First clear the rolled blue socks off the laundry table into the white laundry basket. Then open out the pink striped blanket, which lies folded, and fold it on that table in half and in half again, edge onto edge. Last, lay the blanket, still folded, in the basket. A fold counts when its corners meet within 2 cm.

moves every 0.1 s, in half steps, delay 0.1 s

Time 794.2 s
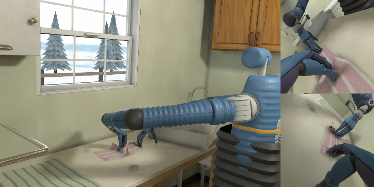C510 R525675728505600503414506450116t515473638i522611642m506610642r489611638e653603789 L476673691499600499420499440004t516473645i523455643m506455643r489453639e503588573

Lt499537496i501461500m500462500r500460498
L503498500i498478498m499478498
Rm500496501 L503494500t500510497i499489497m500490497
R506504502m500497501 L503490500t500502499i499494499
L503472500e498488506
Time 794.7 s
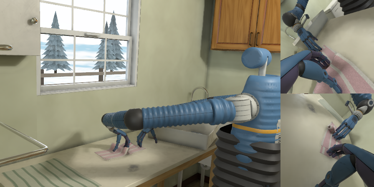C510 R525675728505600503414506450116t515473638i522611642m506609642r489611638e653603789 L476673691499600499420499441083t515509641i523412642m506411642r489408638e503588573

L503454500m500499500e497480503
Rm500498501 L503440500e498480499
R504502501 L500440497e498478499
R502490501500498497500m500498501e485492495 L486448488499500502500e500484500
R497478500500494497500 L471460478e500492497
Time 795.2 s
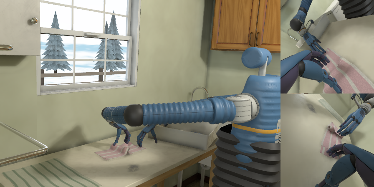C510 R525675728505600503414506449116t515473638i522611642m506609643r489611638e653603789 L476662691499600499420499441085t515509641i523409642m506409642r489408638e503583571

R484474491501492498500m500501500 L454474468497500503500e501494496
R472482481501492498500m500503499 L443488459497500503500e500498500
R464490471501492498500 L440498453497500503500e501502498
R462494470500492500500 L440496453496498505500e501502498
R471500475500494500500 L441496455496498505500e500502503
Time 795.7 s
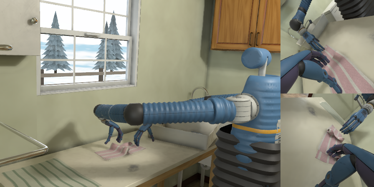C510 R518671724506600504418507444116t515473638i522611642m506611642r489611638e646601786 L461658681497600497420496440085t515509641i523409642m506409642r489408638e503580568

R485508484500496500500 L442498457496498505500e499504510
R494512492 L445502460e498506514
R500512497 L452510464499500504500
R503512500 L464526466
L472530471
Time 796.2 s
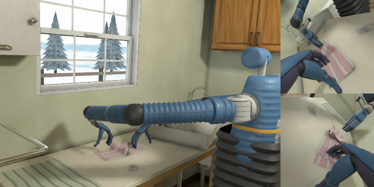C510 R515674721506600504419507441116t515473638i522611642m506611642r489611638e641603782 L446661670494600495421492440085t515509641i523409642m506409642r489408638e503581567

L477534478499500502500
L483532483
Rm500501500 L492518491
R503500500 L498504496
hold
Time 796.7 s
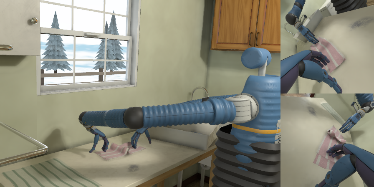C510 R515675721506600504419507441116t515473638i522611642m506610642r489611638e642603782 L441668665494600495421492440085t515509641i523409642m506409642r489408638e503585568

hold
hold
Rm499502500
Rm499502501
hold
Rm500502501
L503494500
Rm500503500
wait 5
L501508496
L497520492
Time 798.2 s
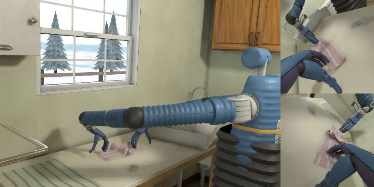C510 R515675721505600503419506441116t515473638i522611642m506611642r489611638e642603782 L441668665493600495421492440085t515509641i523409642m506409642r489408638e503585568

L497524492e499512520
L500520494
L501514496
L503514497
L501504490500496500500
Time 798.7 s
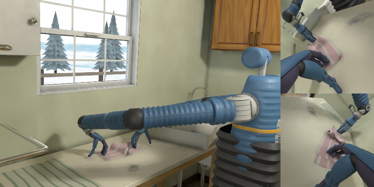C510 R514675721505600503419506441116t515473638i522611642m506611642r489611638e642603782 L440675663493600495421492440085t515509641i523409642m506409642r489408638e503587569

L500502482500494500500
L498502475499492502500
Rm500501500 L497502473499492502500
L497502473499492502500
R503500503 L497502473499492502500
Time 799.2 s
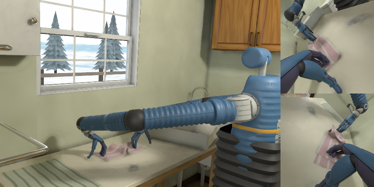C510 R515675721505600503419506441116t515473638i522611642m506612642r489611638e641603782 L439675658495600495424493435086t515509641i523408642m506408642r489408638e504587565

R505498504m500500501 L498502472497492503500
R507498504 L496502470497492503500
R509500505 L496502470499492502500m499500501
R509500508 L496502470499490502500
R511500509m500497500 L498502475499492502500e500498494
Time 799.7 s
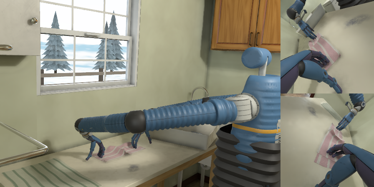C510 R515675722505600503419506441116t515473638i522611642m506614642r489611638e642603782 L438675651495600495430493429086t515508641i523408642m506408642r489408638e505587559

R512500510m500496500 L499502480497494503500i501502501
R511500512 L499502486
R512500510m500496500 L501502490496498502500m500501501
R512498510m500496501 L502502494497498500500i501503500m500502500
R514498512 L502502494
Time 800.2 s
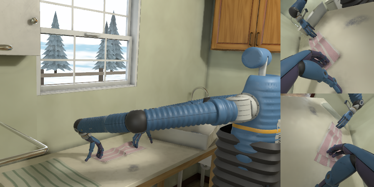C510 R517675724505600504419506441116t515473638i522611642m506612641r489611638e644603784 L437675648495600495433493426086t515508641i523407643m506407642r489408638e506586555

R515498513i501500500
R517498514 L502502494497500503500i501503500m500502500
R517500517m500496501
R515500516 Li501504500
R512500510m499496501
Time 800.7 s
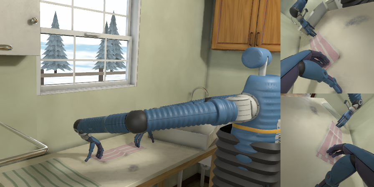C510 R520675728505600504419506441116t515473638i523611642m507612642r489611638e648603786 L437675647495600495433493426085t515508641i523408642m506408642r489408638e506586555

R507500504 Li501503501m500502501
hold
Rm499495501 L503502497
hold
hold
Li500503500
Rm500495501
Lm500502500
hold
Rm500494501
hold
Lm500501500
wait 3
L503500497
L503496497
R506500502 L504496501
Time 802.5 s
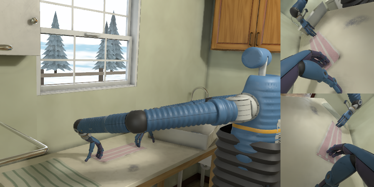C510 R521675728505600503419506441116t515473638i523611642m506611642r489611638e649603787 L437675647495600495433493426085t515509641i523409642m506409642r489408638e506586554

R509498505 L507496504i500502500
R511498509 L509496505499500502500
R511500509 L509496505
R509500508m499495501 L508498507
R509498505 L506496505
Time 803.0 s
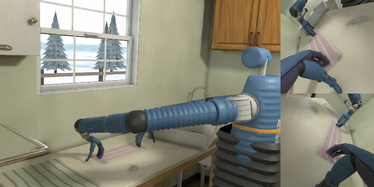C510 R522674730505600503419506441116t515473638i523611642m506611642r489611638e650603787 L438675648495600494434492426084t515509641i523410642m506409642r489408638e506586554

R507490504 L505486504i500500499m500499500
R506482502 L504478501
R503482500m500498500 L504480501i500499500
Rm501503499 Li500498501
Rm501505499
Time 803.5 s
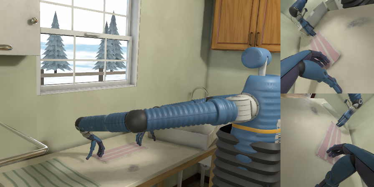C510 R523672730506600504419507441116t515473638i523611642m505606643r489611638e651602788 L438672649495600494434492426085t515509641i523410642m506409642r489408638e506585554

hold
hold
hold
R503496500
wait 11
R512476492t500513504i500497500m500498500r500498500e496486502 L515480513
R519456482t500521503i500494500m500494500r500494500 L527466526
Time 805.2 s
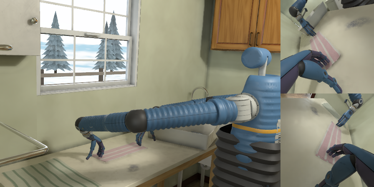C510 R523672730506600504419507441116t515473638i523611642m506611642r489611638e651602788 L438672649495600494434492426085t515509641i523408642m506409642r489408638e506585554

R521456473500506503500t500518502i500491500m500491500r500491500 L538468541
R517472465500516503500t500510500i500490500m500489500r500490500 L547480549501500498500e496498517
R517488453499526502500t500506500i500489500m500489500r500490500 L554492560504500495500e495500524
R514496444499534502500t500506501i500489500m500489500r500489500 L556496564e495506527
R512496437500536503500i500489500m500489500r500489500 L557498565504500495500e495508530
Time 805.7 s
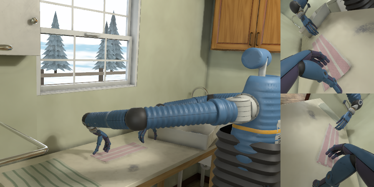C510 R527665722505600503413506450089t515495642i523598642m506598642r489599638e652598790 L448667660496600495434493426085t515509641i523408642m506409642r489408638e505583555

R515500434500538503500i500489500m500489500r500489500 L560498565505500497500e494510532
R515502434499538504500i500489500m500489500r500489500 L558498564505500497500e495510530
R515500434499538504500t500502498i500495500m500495500r500495500 L560496565505500497500e493512536
R517500435500536503500t500505498i500495500m500495500r500495500 L560496565504500495500e493510539
R517500435500536503500t500503500r500497500 L555498561503500497500
